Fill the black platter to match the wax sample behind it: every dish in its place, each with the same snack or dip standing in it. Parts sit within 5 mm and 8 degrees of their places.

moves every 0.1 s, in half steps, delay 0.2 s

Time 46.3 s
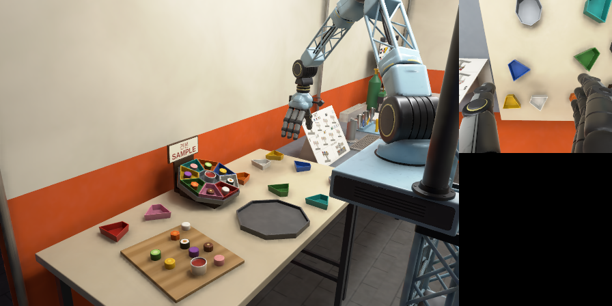C520 R584622668500600500436500423152t500408676i530590678m500590678r470590678e621476590

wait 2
Re498498503
R500502500e498494508
Re498490511
Re497488512
Re496484514
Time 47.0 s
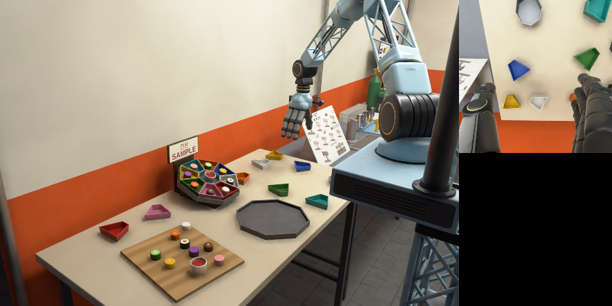C520 R584623668500600500436500423152t500408676i530590678m500590678r470590678e621475592

Re495482516
Re494482517
Re496482519
Re496482519
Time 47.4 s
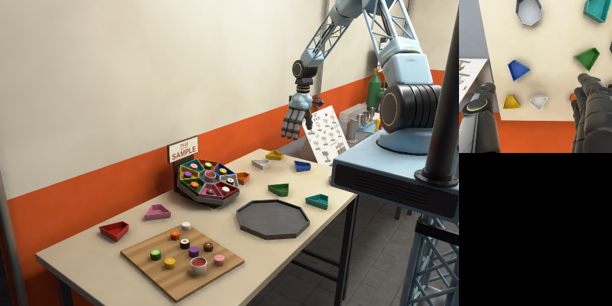C520 R584623668500600500436500423152t500408676i530590678m500590678r470590678e620471595

Re494482517
Re494482517
Re494482517
Re492482516
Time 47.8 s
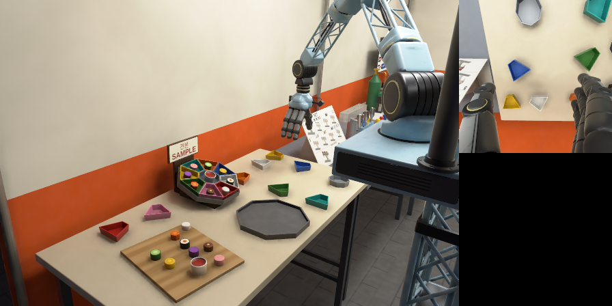C520 R584623668500600500436500423152t500408676i530590678m500590678r470590678e619468598

Re492482516
R498498499e493484515
Re496486511
Re498490508
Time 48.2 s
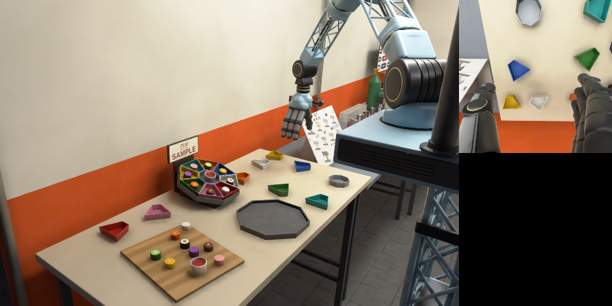C520 R584623668500600500436500423152t500408676i530590678m500590678r470590678e617464603

hold
hold
hold
hold
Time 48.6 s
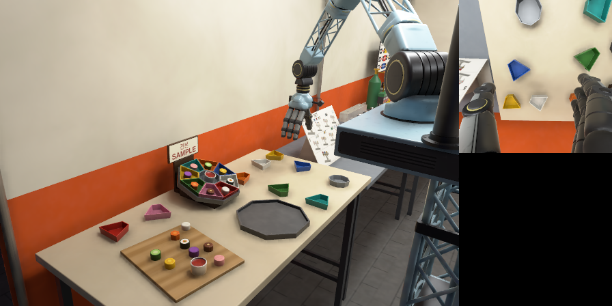C520 R584623668500600500436500423152t500408676i530590678m500590678r470590678e617463604

hold
R503502502500504500500t500501500i500499500m500499500r500499500
R506508506500508500500t500505500i500495500m500495500r500495500
R505516510500516500500t500508500i500492500m500492500r500492500
R507524516500522500500t500510500i500490500m500490500r500490500
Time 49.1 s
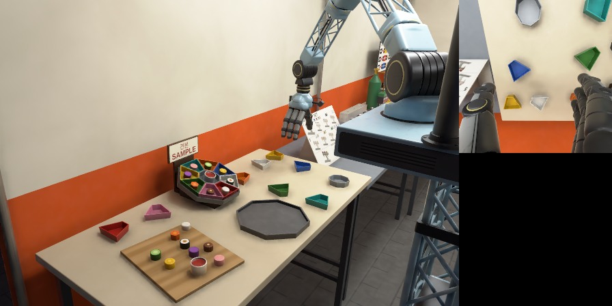C520 R584623669500600500434500425152t500409676i530588678m500588678r470588678e616463605

R509530520500528500500t500510499i500490499m500490499r500490499
R513534522500532500500t500509499i500489499m500489499r500489499
R514536520500534500500t500507500i500489500m500489500r500489500
R514534520500534500500t500506500i500495500m500495500r500495500
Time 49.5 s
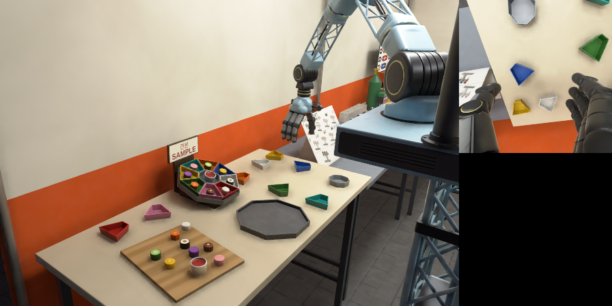C520 R586630673500600500420500440130t500421676i530575678m500575678r470575678e614469608

R517534522501532498500t500506500i500495500m500495500r500495500
R516536524503532499500t500507500i500496500m500496500r500496500
R514536523502534501500t500499500i500497500m500497500r500497500
R513534522500534500500t500509502i500492501m500492501r500492501
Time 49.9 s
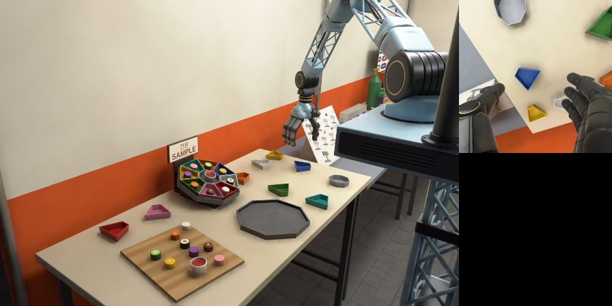C520 R590638678500600500407500463116t500428676i530567678m500567678r470567678e612476612

R512534523500534500500t500500499i500499500m500499500r500499500
R509534524502532501500t500504499
R512532519501528498500t500506500i500498500m500498500r500498500
R511526516501526498500t500501500i500502500m500502500r500502500
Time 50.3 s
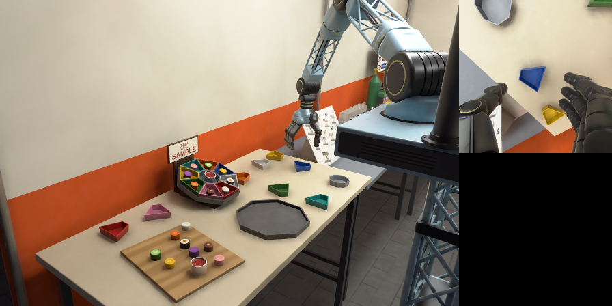C520 R592646683500600500401500488109t500431676i530564678m500564678r470564678e610484616

R508518510502518501500
R505508508502510501500t500498499
R503504502
hold
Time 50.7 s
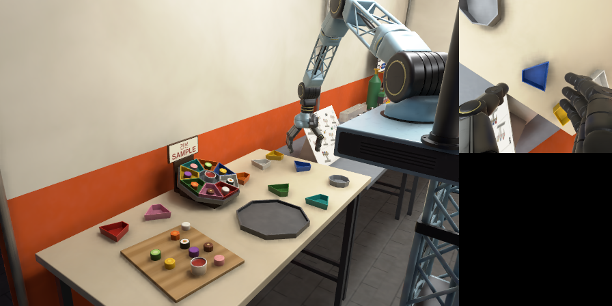C520 R594650685500600500400500502108t500433677i530565678m500565678r470565678e609488618

R498500499500500500500
hold
R500500500t500503500i500499500m500499500r500499500
R500506500t500507500i500496500m500496500r500496500
R500514500t500506500
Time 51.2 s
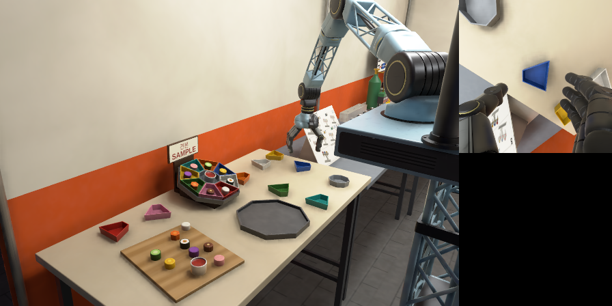C520 R594650686500600500400500503110t500432676i530566678m500566678r470566678e609488618

R499528502i500496500m500496500r500496500
R500542504501500503500i500495500m500495500r500495500
R499554502
R499560497501500503500t500501500
